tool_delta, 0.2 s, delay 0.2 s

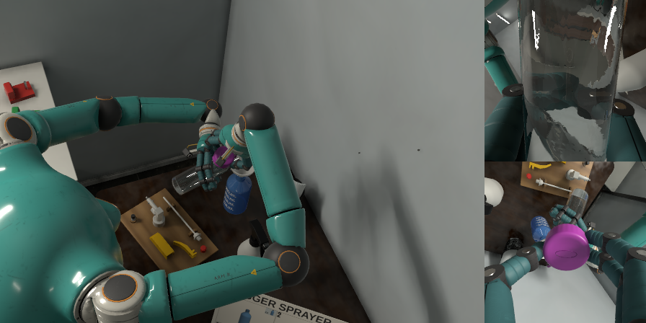R 96 1223 857, -21 95 24, -82 -30 48, 41, tips 0 -29 145, 12 29 146, -12 28 146. L 73 1400 883, 4 13 -99, 55 82 13, 0, tips 0 4 141, 12 0 143, -12 1 143. Base. Camera 2300, 9 82 57, 99 -11 0

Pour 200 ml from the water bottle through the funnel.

R500500500500500500485t500531487i500475492m500476492 L501503501502500492500t500481488i500514493m500513493 B500500500
